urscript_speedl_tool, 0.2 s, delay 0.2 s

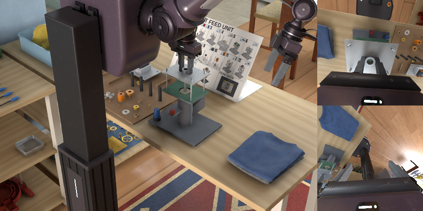R 323 705 1229, -38 92 -14, -2 -16 -99, 110. L 90 893 1601, 0 100 0, -75 0 67, 30. Base. Camera 1914, -1 55 84, 100 1 0

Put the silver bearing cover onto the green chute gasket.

speedl(in_tool([0.000, 0.000, 0.000, 0.00, 0.00, 0.00]), a=5) # right
rq_move(0) # right
speedl(in_tool([0.000, 0.000, 0.114, 0.00, 0.00, 0.00]), a=5) # left
rq_move(220) # left
set_base([0.000, 0.000, 0.00])
